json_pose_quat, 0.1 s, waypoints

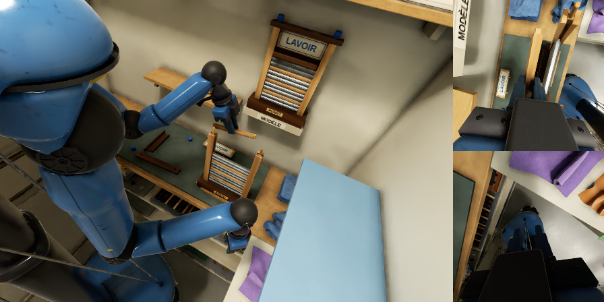R 321 -385 981, 0 0 -100, -58 -82 0, 26. L 553 -139 1210, 31 -27 -91, -92 -31 -23, 16. Base. Camera 39 -481 1696, 59 40 -70, 67 -73 15
{"right": {"position": [0.321, -0.385, 0.981], "rotation": [0.001, -0.953, 0.302, 0.002], "gripper": 0.026}, "left": {"position": [0.553, -0.139, 1.210], "rotation": [0.015, 0.781, -0.588, 0.212], "gripper": 0.016}, "base": [0.000, 0.000, 0.000]}

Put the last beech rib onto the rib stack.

{"right": {"rotation": [0.001, -0.954, 0.299, 0.001]}, "left": {"position": [0.538, -0.177, 1.227], "rotation": [0.015, 0.799, -0.562, 0.213], "gripper": 0.000}}
